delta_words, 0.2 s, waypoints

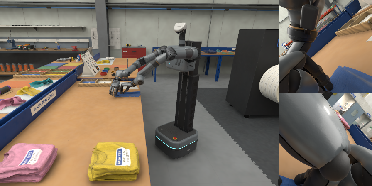R -227 576 1514, -15 97 -17, -24 -21 -95, 38, tips 17 20 123, 26 74 124, 6 74 124, -15 74 121. L -158 568 1561, -40 91 9, 89 41 -19, 0, tips 17 -37 124, 24 -54 125, 6 -54 124, -13 -53 121. Base. Camera 606, 0 35 94, 100 -1 0

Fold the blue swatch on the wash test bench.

R down 1 tipaway 0 close 1t500500500i500500500m500500500r500499500 L left 2 down 10 tipaway 0 close 1t500495500i499503500m500503501r501501500 B500500500
